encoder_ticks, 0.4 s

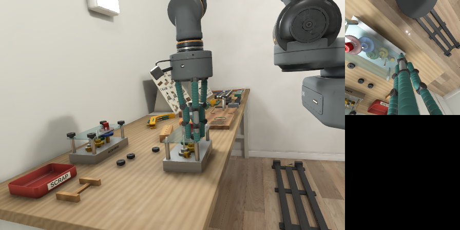R joints -39 39 13 141 -7 30 88, 416 99 902, 0 0 -100, -99 12 0, 24. Torso joints 743. Base. Camera 268 638 1062, 35 -92 -19, -94 -34 -8
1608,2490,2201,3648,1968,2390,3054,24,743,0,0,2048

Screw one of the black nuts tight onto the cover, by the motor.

1531,2602,2226,3613,1961,2404,3548,18,743,0,0,2048
